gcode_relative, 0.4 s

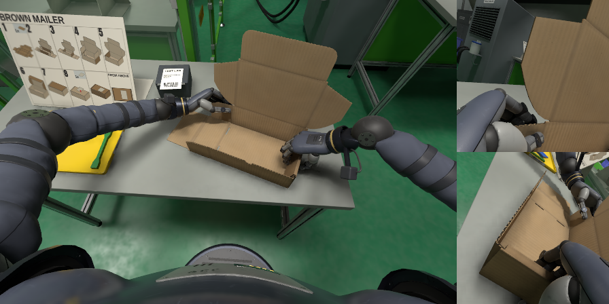R 423 -179 835, 0 1 -100, 37 93 0, 29, tips 15 25 124, 21 69 125, 4 70 125, -12 69 122, -28 71 110. L 603 37 863, -22 -89 -39, -88 36 -32, 0, tips 18 -45 122, 20 -58 125, 4 -52 125, -11 -46 119, -27 -53 110. Camera 117 5 1375, 53 3 -85, 6 -100 0

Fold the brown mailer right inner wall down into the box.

T1 G91 G1 X0.6 Y-1.4 Z-5.1 A-0.5 B-0.1 C0.5 S28.9
T2 G91 G1 X0.0 Y-0.1 Z0.0
